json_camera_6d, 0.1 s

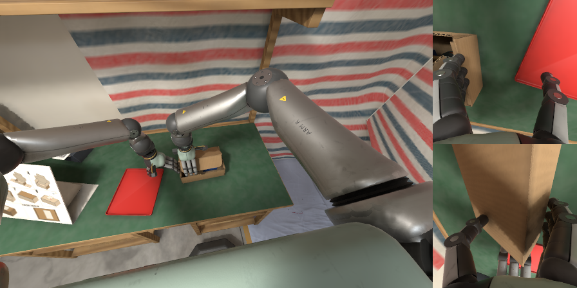R -140 80 745, -5 46 88, 21 87 -45, 95, tips 0 -38 146, 23 75 146, 0 75 145, -23 75 147. L -271 139 747, 11 62 78, -97 22 -4, 126, tips 0 73 145, 23 -72 147, 0 -72 147, -23 -72 146. Base. Head -10 50. Camera 1487, 0 -64 -77
{"right": {"position": [-0.140, 0.080, 0.745], "rotation": [0.977, -0.163, 0.138, 0.208, 0.871, -0.446], "gripper": 0.095, "thumb": [0.000, -0.038, 0.146], "index": [0.023, 0.075, 0.146], "middle": [0.000, 0.075, 0.145], "ring": [-0.023, 0.075, 0.147]}, "left": {"position": [-0.271, 0.139, 0.747], "rotation": [0.199, 0.752, -0.628, -0.974, 0.223, -0.040], "gripper": 0.126, "thumb": [0.000, 0.073, 0.145], "index": [0.023, -0.072, 0.147], "middle": [0.000, -0.072, 0.147], "ring": [-0.023, -0.072, 0.146]}, "base": [0.000, 0.000, 0.000], "head": [-0.173, 0.873]}

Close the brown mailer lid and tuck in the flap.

{"right": {"position": [-0.138, 0.084, 0.736], "rotation": [0.977, -0.161, 0.141, 0.208, 0.862, -0.462], "gripper": 0.082, "thumb": [0.000, -0.032, 0.145], "index": [0.023, 0.073, 0.146], "middle": [0.000, 0.075, 0.145], "ring": [-0.023, 0.072, 0.148]}, "left": {"position": [-0.271, 0.144, 0.750], "rotation": [0.198, 0.752, -0.629, -0.977, 0.207, -0.061], "gripper": 0.125, "thumb": [0.000, 0.072, 0.145], "index": [0.023, -0.069, 0.147], "middle": [0.000, -0.070, 0.148], "ring": [-0.023, -0.072, 0.146]}, "base": [0.000, 0.000, 0.000], "head": [-0.174, 0.873]}
